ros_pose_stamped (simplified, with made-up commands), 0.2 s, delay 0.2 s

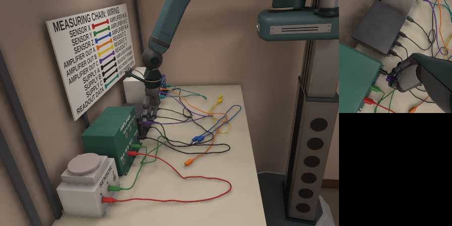R 543 367 115, 14 64 -75, -5 -76 -65, 9, tips 14 36 124, 24 58 126, 6 61 125. Base. Camera 153 1159 567, 31 -84 -44, -95 -30 -9
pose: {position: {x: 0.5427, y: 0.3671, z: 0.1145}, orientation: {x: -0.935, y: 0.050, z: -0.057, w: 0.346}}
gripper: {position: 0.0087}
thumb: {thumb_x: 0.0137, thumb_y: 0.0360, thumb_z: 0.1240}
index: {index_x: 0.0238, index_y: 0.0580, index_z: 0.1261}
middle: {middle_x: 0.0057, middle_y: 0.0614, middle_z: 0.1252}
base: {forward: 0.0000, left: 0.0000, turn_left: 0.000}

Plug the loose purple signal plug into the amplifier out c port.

pose: {position: {x: 0.5549, y: 0.3668, z: 0.1134}, orientation: {x: -0.932, y: 0.034, z: -0.067, w: 0.355}}
gripper: {position: 0.0000}
thumb: {thumb_x: 0.0187, thumb_y: 0.0689, thumb_z: 0.1080}
index: {index_x: 0.0198, index_y: 0.0390, index_z: 0.1181}
middle: {middle_x: 0.0057, middle_y: 0.0454, middle_z: 0.1182}
base: {forward: 0.0001, left: 0.0000, turn_left: -0.001}
